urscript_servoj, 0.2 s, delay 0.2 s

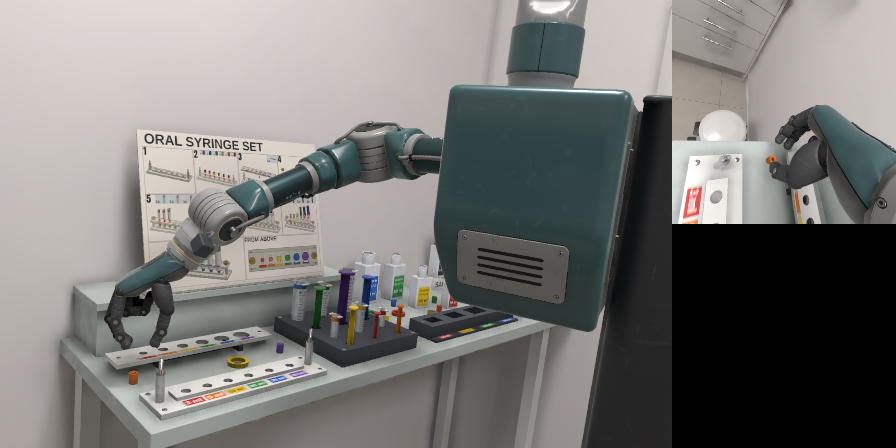R joints 90 22 -112 92 -119 38 -135, 572 77 82, 0 0 -100, 74 68 0, 25, tips 15 26 124, 24 66 125, 6 66 125, -10 40 67, -21 39 60. Torso joints 755. Base. Camera -87 645 411, 50 -85 -15, -85 -52 10
servoj([1.5703, 0.3823, -1.9519, 1.6063, -2.0696, 0.6601, -2.3552])
rq_move(187)
set_thumb([0.015, 0.026, 0.124])
set_index([0.024, 0.066, 0.125])
set_middle([0.006, 0.066, 0.125])
set_ring([-0.010, 0.040, 0.067])
set_little([-0.021, 0.039, 0.060])
set_torso([0.755])
set_base([0.000, 0.000, 0.0000])

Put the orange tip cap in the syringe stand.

servoj([1.5341, 0.3768, -1.9946, 1.4712, -1.8920, 0.5162, -2.6485])
rq_move(196)
set_thumb([0.015, 0.028, 0.125])
set_index([0.024, 0.065, 0.125])
set_middle([0.006, 0.065, 0.125])
set_ring([-0.010, 0.040, 0.066])
